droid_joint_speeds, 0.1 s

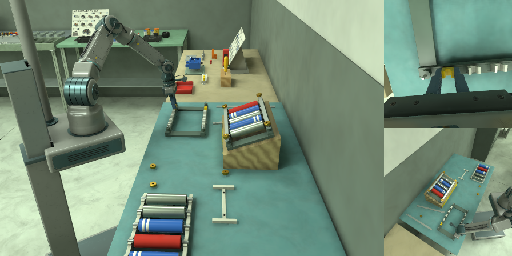R joints -53 58 -40 95 42 39 32, 578 222 898, 12 -9 -99, -58 -81 0, 23. Torso joints 614. Base. Camera -189 -1313 1637, 44 77 -46, 86 -51 -3

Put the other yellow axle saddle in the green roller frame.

[0.02, 0.02, 0.04, 0.02, 0.03, -0.06, -0.03, 0.87, 0.000, 0.000, 0.000, 0.00]
